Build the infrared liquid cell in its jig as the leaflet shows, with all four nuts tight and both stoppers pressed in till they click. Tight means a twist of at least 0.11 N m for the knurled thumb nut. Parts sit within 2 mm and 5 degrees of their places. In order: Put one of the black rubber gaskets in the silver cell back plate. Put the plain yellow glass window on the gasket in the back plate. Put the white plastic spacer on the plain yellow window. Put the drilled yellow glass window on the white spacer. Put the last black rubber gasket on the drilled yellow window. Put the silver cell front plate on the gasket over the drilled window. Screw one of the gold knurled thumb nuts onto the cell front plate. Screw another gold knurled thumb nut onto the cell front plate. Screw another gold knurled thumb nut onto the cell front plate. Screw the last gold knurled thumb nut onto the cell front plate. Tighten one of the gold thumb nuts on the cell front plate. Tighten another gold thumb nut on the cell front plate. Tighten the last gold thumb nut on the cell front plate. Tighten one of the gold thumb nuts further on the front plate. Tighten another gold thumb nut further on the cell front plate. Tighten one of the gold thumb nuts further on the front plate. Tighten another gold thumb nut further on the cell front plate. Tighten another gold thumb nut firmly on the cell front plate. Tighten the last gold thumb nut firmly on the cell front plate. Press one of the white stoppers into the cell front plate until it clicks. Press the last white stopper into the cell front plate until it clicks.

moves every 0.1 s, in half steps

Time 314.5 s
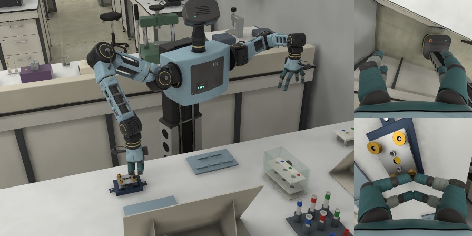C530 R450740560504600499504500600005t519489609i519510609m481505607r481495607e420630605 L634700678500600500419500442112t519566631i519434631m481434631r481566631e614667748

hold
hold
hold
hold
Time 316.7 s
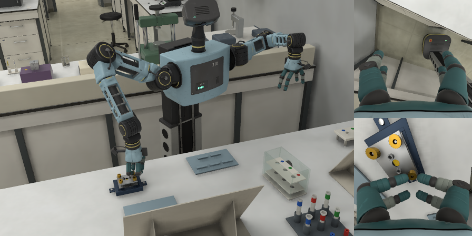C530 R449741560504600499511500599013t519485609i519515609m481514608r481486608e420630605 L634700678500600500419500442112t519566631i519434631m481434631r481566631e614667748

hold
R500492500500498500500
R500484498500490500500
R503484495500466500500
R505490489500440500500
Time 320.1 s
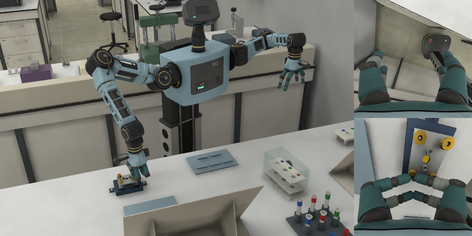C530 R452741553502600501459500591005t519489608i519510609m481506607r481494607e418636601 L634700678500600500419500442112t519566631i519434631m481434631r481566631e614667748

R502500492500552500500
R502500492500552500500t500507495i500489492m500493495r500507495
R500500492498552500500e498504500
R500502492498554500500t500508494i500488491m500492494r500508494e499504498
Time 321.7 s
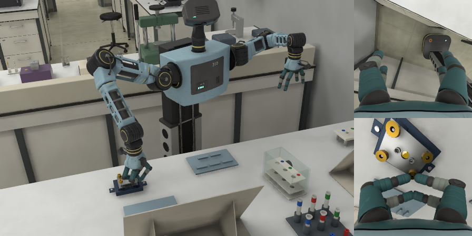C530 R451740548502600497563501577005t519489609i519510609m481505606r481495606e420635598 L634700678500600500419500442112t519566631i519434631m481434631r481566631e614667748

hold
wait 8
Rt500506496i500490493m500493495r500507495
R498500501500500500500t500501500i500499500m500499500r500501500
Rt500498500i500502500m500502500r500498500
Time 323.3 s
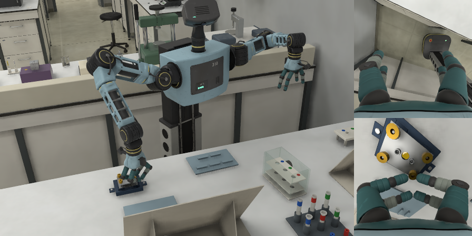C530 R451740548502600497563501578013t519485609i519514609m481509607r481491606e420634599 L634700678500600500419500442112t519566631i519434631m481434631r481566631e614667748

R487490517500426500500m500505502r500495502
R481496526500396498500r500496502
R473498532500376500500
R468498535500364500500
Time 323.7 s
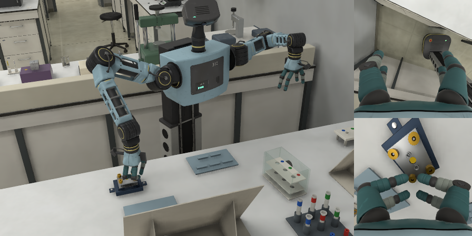C530 R448739551503600499520501598013t519485609i519515609m481514608r481486608e419633602 L634700678500600500419500442112t519566631i519434631m481434631r481566631e614667748

R462500536500360500500m500501501e482504539
R458500535502358500500e482506539
R454500534502356500500
R451500531502356500500
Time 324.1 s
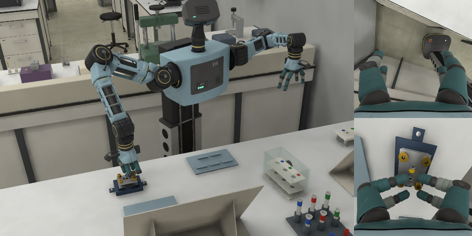C530 R442739557503600501446500584013t519485609i519515609m481515609r481486609e416634608 L634700678500600500419500442112t519566631i519434631m481434631r481566631e614667748

R448498528500358500500
R449500522500370500500r500499500
R454500517500386500500
R466508512500418500500
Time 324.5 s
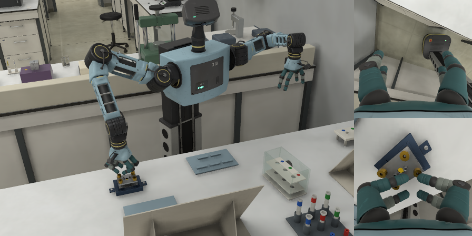C530 R434739561501600503404500526013t519485609i519515609m481515609r481485609e414634614 L634700678500600500419500442112t519566631i519434631m481434631r481566631e614667748

R480514507500450500500
R491514504500476500500
hold
hold
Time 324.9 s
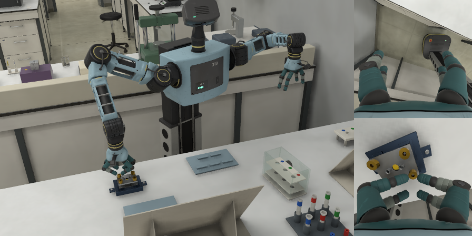C530 R431741561501600503400500505013t519485609i519515609m481515609r481485609e414635614 L634700678500600500419500442112t519566631i519434631m481434631r481566631e614667748

hold
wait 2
Rt500505500i500495500m500495500r500505500
R500500500500502502500
Rt500505500i500495500m500495500
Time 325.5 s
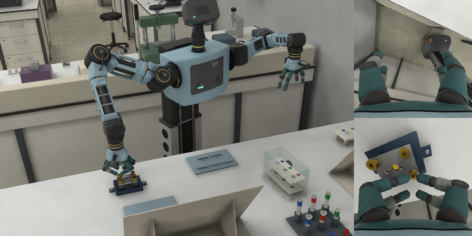C530 R431741561500600503400500504008t519488609i519512609m481512609r481488609e414635614 L634700678500600500419500442112t519566631i519434631m481434631r481566631e614667748

Rt500499500i500500499m500495500r500505500
R500500502502502500500i500500499m500495500r500505500
Ri500501500m500495500r500505500
R498500500500504500500t500500501m500498500r500503500
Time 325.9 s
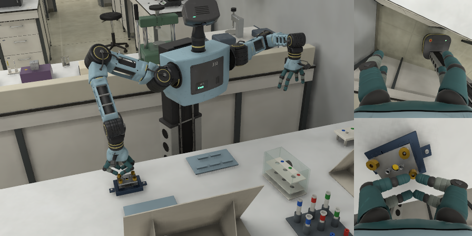C530 R431741561500600504400499506008t519488609i519512609m481507609r481493609e414635614 L634700678500600500419500442112t519566631i519434631m481434631r481566631e614667748

R500500500t500503498i500496498m500497497r500503497
hold
R500500502500502500500t500504498i500495498m500497497
R500500502500506500500i500495498r500503498
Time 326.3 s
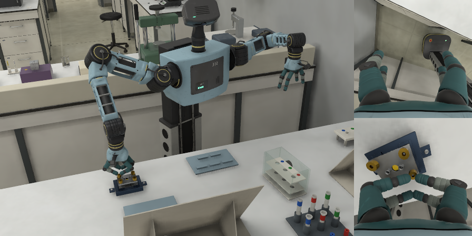C530 R432741561500600503400499507006t519489608i519511608m481506608r481493608e414635614 L634700678500600500419500442112t519566631i519434631m481434631r481566631e614667748

R502500500500518500500i500495497m500496497
R504500501500532500500t500504498i500494496r500504497e498504500
R506500500500542500500m500495496r500505496
R507500498500546500500t500505497i500493495m500494496
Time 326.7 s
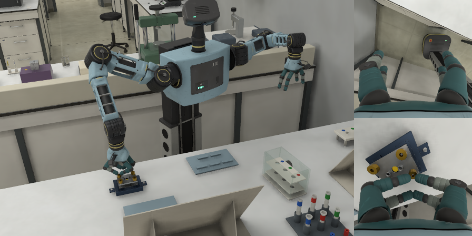C530 R432740561500600503402499520005t519489609i519511609m481506608r481494608e414635614 L634700678500600500419500442112t519566631i519434631m481434631r481566631e614667748

R507500498500548500500
R507500498500550500500t500505496i500492494m500493495r500506495
R505500497500550500500
R505500497500550500500t500506496i500491494m500492495r500508495
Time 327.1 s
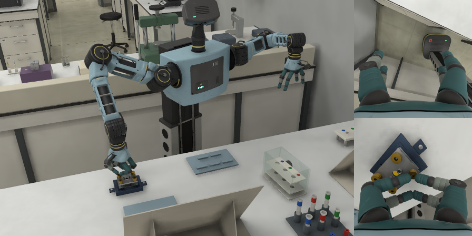C530 R433741561501600503411499546005t519489608i519510609m481505608r481494607e415634613 L634700678500600500419500442112t519566631i519434631m481434631r481566631e614667748

R505500495500550500500i500490493m500492494
R505500495500548500500t500507495r500509494
R503500497500540500500i500489492m500491493r500509493
R502500499500530500500
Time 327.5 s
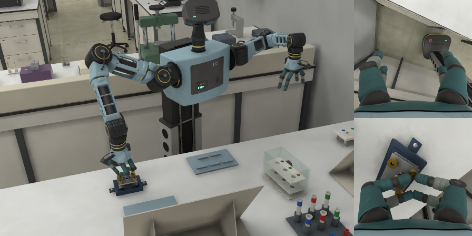C530 R434741560501600503426499567005t519489609i519510609m481505608r481494608e415634611 L634700678500600500419500442112t519566631i519434631m481434631r481566631e614667748

R500500498498522500500t500508494i500488491m500490492r500510492
R500500498498518500500
R500500498500518500500t500509493i500487489m500489490r500511491
R498500501500496500500
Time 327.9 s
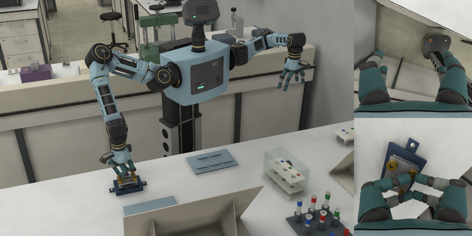C530 R435741560502600502434500575005t519489609i519510609m481505608r481494607e416633611 L634700678500600500419500442112t519566631i519434631m481434631r481566631e614667748

Rt500510493i500486489m500488490r500512490
hold
Rt500510492i500485487m500487488r500513489
hold
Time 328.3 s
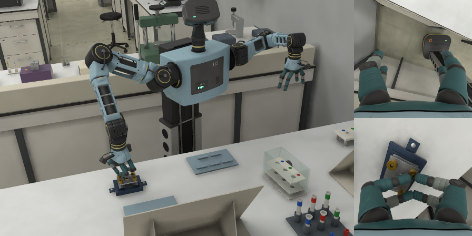C530 R435741560501600502431499572005t519489609i519510609m481505608r481494608e416633611 L634700678500600500419500442112t519566631i519434631m481434631r481566631e614667748

Rt500506496i500491494m500493495r500507495
Rt500500501i500500501m500500501r500499500
R500500502500498500500t500498500i500502500m500502500r500498500
Rt500495500i500505500m500504500r500496500
R500496498m500504499r500496499
R502488492t500498500i500503500m500507500r500494500
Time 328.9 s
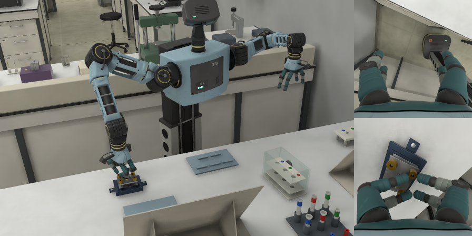C530 R435740560501600502430499572013t519485609i519514609m481509608r481490608e416633611 L634700678500600500419500442112t519566631i519434631m481434631r481566631e614667748

R506484477500500498500m500506500
R512488453m500505501r500496501
R514498444
R512510453500502498500t500499500
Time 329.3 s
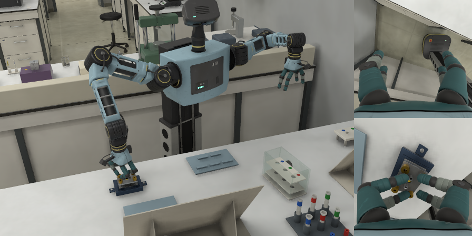C530 R436739553502600503430500572013t519486609i519515609m481514609r481486608e415635608 L634700678500600500419500442112t519566631i519434631m481434631r481566631e614667748

R507516473
hold
hold
hold
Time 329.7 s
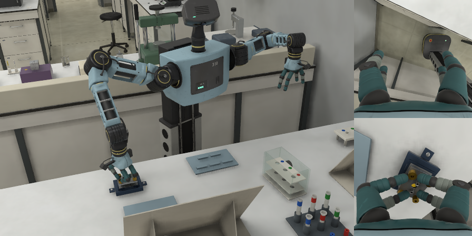C530 R437741551503600503431500572014t519485609i519515609m481514609r481486608e415638605 L634700678500600500419500442112t519566631i519434631m481434631r481566631e614667748

hold
hold
R500500500
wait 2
R500498500t500505500i500495500m500495500r500504500
R500498500498502500500
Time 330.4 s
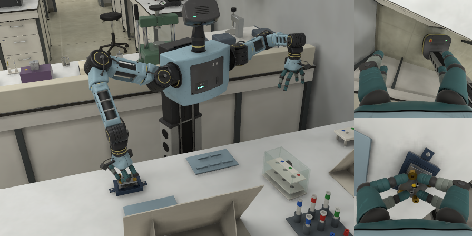C530 R437741551503600503431500572013t519485609i519514609m481514609r481486609e415638605 L634700678500600500419500442112t519566631i519434631m481434631r481566631e614667748

Ri500495500m500495500r500504500
R500500500500504500500t500499500i500500501m500495500r500504500
Ri500501500m500495500r500504501
Rm500495500r500504501
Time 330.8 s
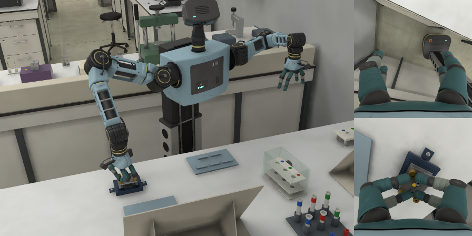C530 R437740551503600502432500573007t519488609i519511609m481508609r481491609e415638605 L634700678500600500419500442112t519566631i519434631m481434631r481566631e614666748

R500502500500502500500i500501500r500505500
Rt500502499i500496499m500497498r500503498
R500500500500502500500t500507495i500490493m500491492r500508492
R500500500500502500500t500511492i500485488m500486486r500513486
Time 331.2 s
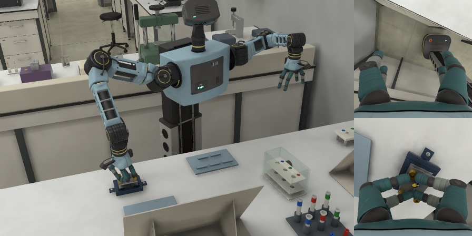C530 R437741551503600502433500574006t519488608i519510608m481505609r481494609e415638605 L634700678500600500419500442112t519566631i519434631m481434631r481566631e614667748

R502500499500512500500i500484487m500486486r500514486
R503500497500526500500t500511492r500513488
R503500495500538500500m500487488
R503500495500546500500
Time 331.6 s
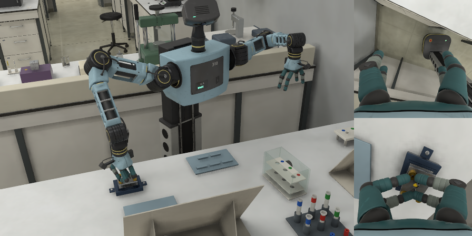C530 R438741550503600502441500581006t519488608i519510608m481504607r481494607e415637604 L634700678500600500419500442112t519566631i519434631m481434631r481566631e614667748

R503500495500548500500
R504500493500550500500
R502500492500550500500
R502500492500550500500
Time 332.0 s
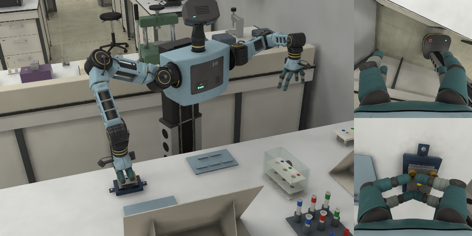C530 R438741549503600501465500594006t519488608i519510608m481504607r481494607e416637603 L634700678500600500419500442112t519566631i519434631m481434631r481566631e614667748

R502500492500550500500e501502496
R502500492500550500500
R500500492498550500500
R500500492498550500500
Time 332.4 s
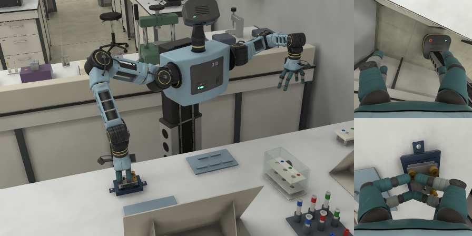C530 R438741548503600500492500600006t519489608i519510608m481504607r481494607e417637603 L634700678500600500419500442112t519566631i519434631m481434631r481566631e614667748

R500500492500550500500
R498500491500550500500
R498500493500550500500
R498500493500550500500
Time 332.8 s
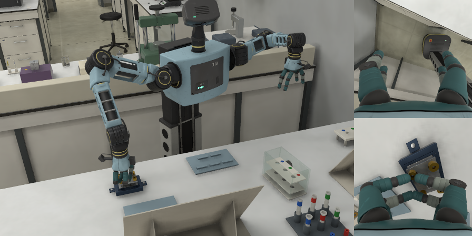C530 R438741546503600499519500598006t519489608i519510608m481504607r481494607e417636602 L634700678500600500419500442112t519566631i519434631m481434631r481566631e614667748

R496500493500550500500
R496500493500550500500
R496500493500550500500
R496500493500550500500
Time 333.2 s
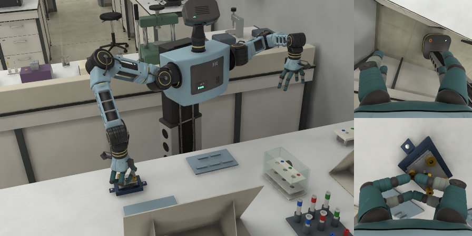C530 R438741545503600499545500589006t519489608i519510608m481504607r481494607e418635600 L634700678500600500419500442112t519566631i519434631m481434631r481566631e614667748

R495500495498550500500
R493500494500552500500
R495500495500542500500e500500498
R495500497500528500500
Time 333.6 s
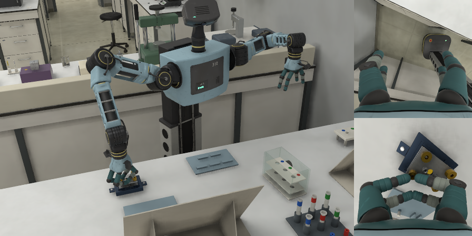C530 R437741544503600498568500573006t519489608i519510608m481504607r481494607e419635600 L634700678500600500419500442112t519566631i519434631m481434631r481566631e614667748

hold
hold
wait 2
Rt500508494i500487490m500490491r500510492
Rt500503498i500495497m500496497r500504497
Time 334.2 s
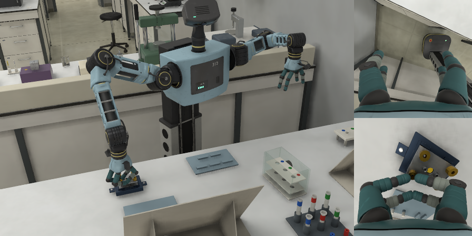C530 R437741544502600497572500569006t519489608i519510608m481504607r481494607e419635600 L634700678500600500419500442112t519566631i519434631m481434631r481566631e614667748

R500500502500498500500t500499500i500501500m500501500r500499500
Rt500497500i500504500m500503500r500497500
R501492502500494500500t500495500i500505500m500504500r500496500
R504486507500484500500t500498500i500504500m500505500r500495500
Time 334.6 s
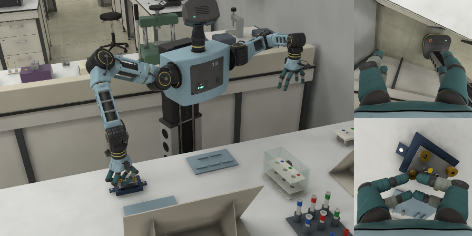C530 R437740544502600498571500571012t519485608i519514609m481508608r481491608e419635600 L634700678500600500419500442112t519566631i519434631m481434631r481566631e614667748

R512484517500458500500m500507500r500495500
R521490530500428500500t500500501m500506501r500495501
R529496542500398500500
R533498550500378500500i500500501r500498501
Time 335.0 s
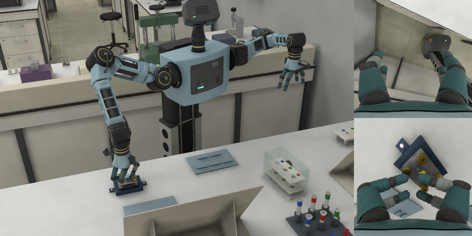C530 R440739548503600498538500592014t519485609i519515608m481514608r481486608e419633602 L634700678500600500419500442112t519566631i519434631m481434631r481566631e614667748

R534498554500366500500
R531500557500362500500
R527500558500360500500
R523500557500362498500
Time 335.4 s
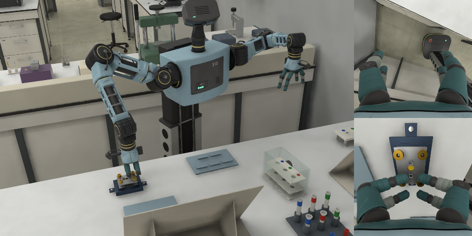C530 R445739557503600501464500593014t519485609i519515609m481514609r481485609e418632606 L634700678500600500419500442112t519566631i519434631m481434631r481566631e614667748

R516500551502372499500e489502526
R512500542502388500500
R507508531502420500500
R504514517500450500500
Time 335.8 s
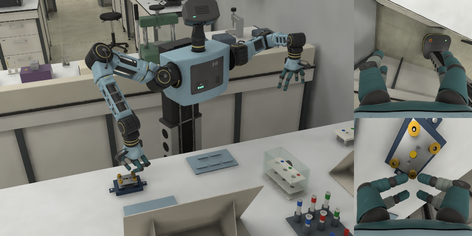C530 R447739564502600503419500559014t519485609i519515609m481514609r481485609e416632610 L634700678500600500419500442112t519566631i519434631m481434631r481566631e614667748

R502514509
hold
hold
hold
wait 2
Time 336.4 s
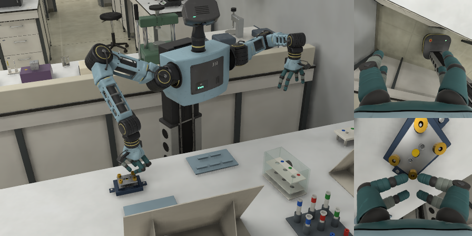C530 R447741564502600503415500553014t519485609i519515609m481514609r481485609e416633609 L634700678500600500419500442112t519566631i519434631m481434631r481566631e614667748

R500498502502502499500t500505500i500495500m500496501r500505501
hold
Rt500505500i500495500m500495500r500505500
R498500500500502500500t500499500i500500499m500495500r500505500
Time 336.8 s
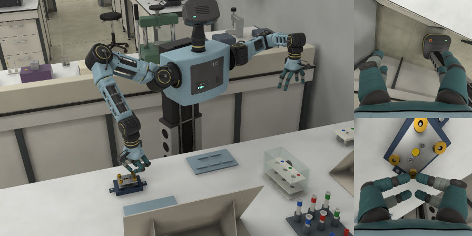C530 R447740564502600503416500554007t519489610i519512610m481510609r481490609e416633609 L634700678500600500419500442112t519566631i519434631m481434631r481566631e614666748

R498502500500504500500m500495500r500505500
Rm500495500r500505500
Rt500503498i500497498m500498498r500502498
R500500500500502500500t500504498i500495498m500498497r500502497
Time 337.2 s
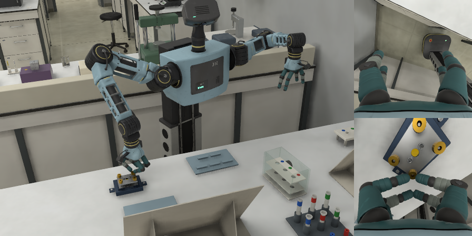C530 R447741564502600503416500555007t519488609i519511608m481507609r481493609e416633609 L634700678500600500419500442112t519566631i519434631m481434631r481566631e614667748

R500500500500504500500m500498497
Rt500503499i500495498r500503497
R500502500500506500500i500495497m500497497
R500502500500518500500t500504498i500494497
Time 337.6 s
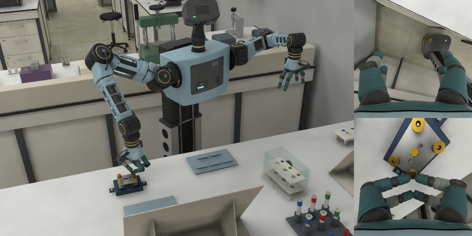C530 R448740564502600503418500557006t519489609i519511609m481506608r481494608e416633609 L634700678500600500419500442112t519566631i519434631m481434631r481566631e614667748

R502502499500534500500i500493496m500496497r500504497
R503502497500546500500t500505497r500505497
R503502495500550500500i500492495m500495497
R503502495500552500500t500506496i500492494m500494496r500505496
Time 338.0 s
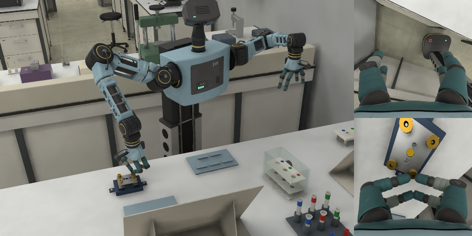C530 R448740563502600502433500574006t519489609i519511609m481506607r481494607e417633608 L634700678500600500419500442112t519566631i519434631m481434631r481566631e614667748

R503502495500552500500i500491494r500506496
R501502494500544498500t500507496i500490493m500494495r500506495
R501502496500534498500
R500502498500526498500t500507495i500489492m500493494r500507494
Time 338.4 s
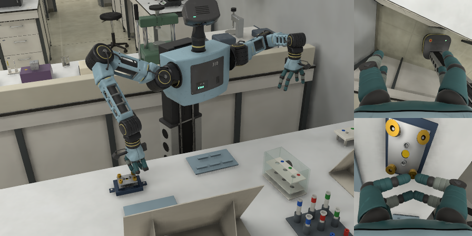C530 R449740563503600502452500588006t519489609i519511609m481506607r481495607e417632608 L634700678500600500419500442112t519566631i519434631m481434631r481566631e614667748

R499502498500520500500
R498500501500498500500t500508494i500488491m500492494r500508493
R498500501
Rt500509494i500487490m500491493r500509493
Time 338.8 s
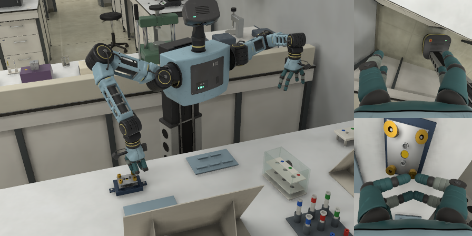C530 R449740562503600502453500588006t519489609i519511609m481506607r481495607e417632607 L634700678500600500419500442112t519566631i519434631m481434631r481566631e614667748

hold
Rt500510493i500486489m500490492r500510492
Rt500509494i500487490m500491493r500509493
Rt500504497i500494496m500496497r500504497
Rt500499500i500501500m500501500r500499500
Rt500497500i500503500m500503500r500497500
R498500501500498500500t500495500i500505500m500504500r500496500
